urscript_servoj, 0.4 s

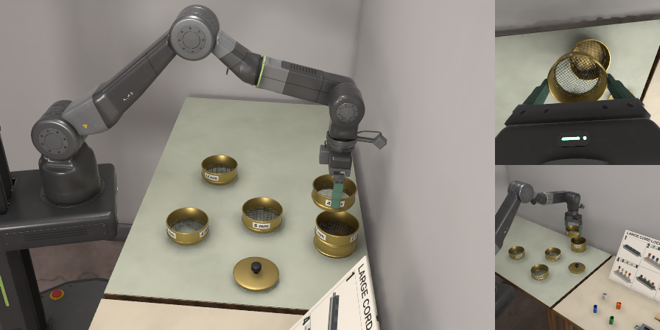R joints 17 58 44 0 78 0, 696 -260 143, 0 0 -100, -29 -96 0, 105. Torso joints 423. Base. Camera 244 -1250 878, 19 82 -53, 98 -21 3
servoj([0.2928, 1.0187, 0.7608, -0.0018, 1.3623, 0.0063])
rq_move(11)
set_torso([0.423])
set_base([0.000, 0.000, 0.0000])

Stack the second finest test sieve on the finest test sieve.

servoj([0.3353, 1.0789, 0.6891, -0.0034, 1.3712, -0.0360])
rq_move(34)
set_base([0.000, 0.000, -0.0001])
